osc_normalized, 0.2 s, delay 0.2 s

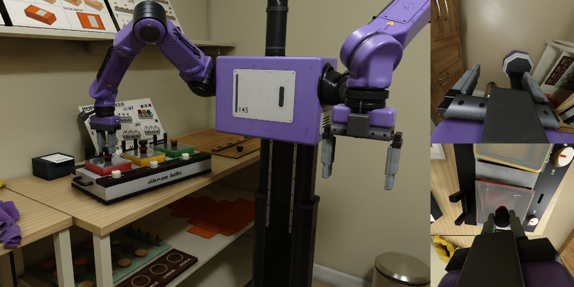R 269 -530 150, 0 0 -100, -17 99 0, 32. L 441 340 271, 0 0 -100, 0 -100 0, 94. Base. Camera 1078 453 472, -81 -53 -24, -55 84 1

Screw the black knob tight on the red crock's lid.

[0.001, -0.002, 0.000, 0.000, 0.000, 0.000, 0.02, 0.000, 0.000, 0.000, 0.000, 0.000, 0.000, -1.00, 0.000, 0.000, 0.000]
